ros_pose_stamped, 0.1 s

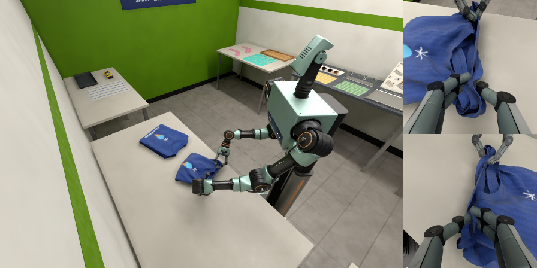R 393 -70 850, 30 59 -75, 95 -27 17, 0, tips 0 -5 142, 12 8 146, -12 8 147. L 495 74 851, -20 -56 -80, -83 54 -17, 0, tips 0 8 145, 12 -6 145, -12 -8 146. Base. Camera 538 749 1895, -2 -75 -67, -100 3 0
right_pose: {position: {x: 0.3928, y: -0.0702, z: 0.8497}, orientation: {x: -0.729, y: -0.585, z: -0.324, w: 0.145}}
right_gripper: {position: 0.0000}
right_thumb: {thumb_x: 0.0000, thumb_y: -0.0049, thumb_z: 0.1425}
right_index: {index_x: 0.0115, index_y: 0.0079, index_z: 0.1456}
right_middle: {middle_x: -0.0115, middle_y: 0.0084, middle_z: 0.1467}
left_pose: {position: {x: 0.4947, y: 0.0738, z: 0.8506}, orientation: {x: 0.431, y: -0.846, z: 0.216, w: 0.229}}
left_gripper: {position: 0.0000}
left_thumb: {thumb_x: 0.0000, thumb_y: 0.0079, thumb_z: 0.1445}
left_index: {index_x: 0.0115, index_y: -0.0061, index_z: 0.1454}
left_middle: {middle_x: -0.0115, middle_y: -0.0076, middle_z: 0.1457}
base: {forward: 0.0000, left: 0.0000, turn_left: 0.000}

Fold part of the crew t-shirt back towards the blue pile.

right_pose: {position: {x: 0.3832, y: -0.0634, z: 0.8382}, orientation: {x: -0.731, y: -0.581, z: -0.318, w: 0.167}}
right_thumb: {thumb_x: 0.0000, thumb_y: 0.0027, thumb_z: 0.1388}
right_index: {index_x: 0.0115, index_y: 0.0003, index_z: 0.1424}
right_middle: {middle_x: -0.0115, middle_y: -0.0015, middle_z: 0.1422}
left_pose: {position: {x: 0.4842, y: 0.0808, z: 0.8386}, orientation: {x: 0.435, y: -0.846, z: 0.194, w: 0.238}}
left_thumb: {thumb_x: 0.0000, thumb_y: -0.0028, thumb_z: 0.1394}
left_index: {index_x: 0.0115, index_y: 0.0022, index_z: 0.1415}
left_middle: {middle_x: -0.0115, middle_y: 0.0014, middle_z: 0.1418}
